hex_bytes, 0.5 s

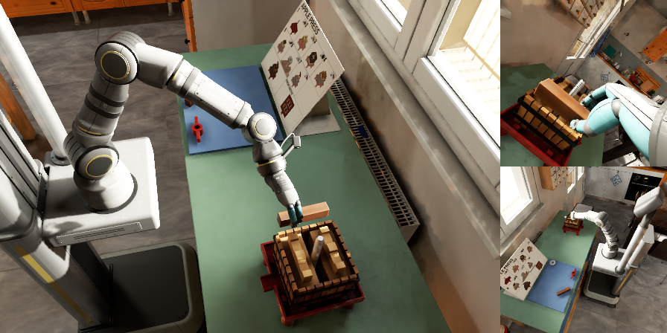R 105 770 475, 21 97 -14, 28 -20 -94, 19, tips 13 24 104, 17 55 105, 4 55 105. Base. Camera 987, 1 78 63, 100 -1 0

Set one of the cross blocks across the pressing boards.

7FF9B58A1800800800F1B800800800800800800800800800800800800
